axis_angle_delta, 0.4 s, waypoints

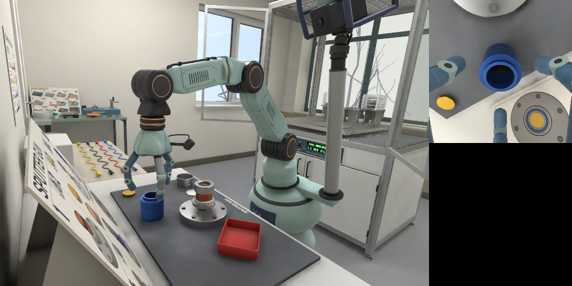R 569 90 92, 0 0 -100, 92 40 0, 86, tips 0 -52 146, 44 26 146, -44 25 147. Base. Camera 811 653 351, -59 -77 -23, -80 60 5

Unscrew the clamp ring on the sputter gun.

position: -5.7 3.4 4.1; rotation: -0.02 0.01 -1.00 16.1; gripper: 9.0; thumb: 0.0 -0.2 0.0; index: 0.3 0.2 0.0; middle: -0.1 0.1 0.0
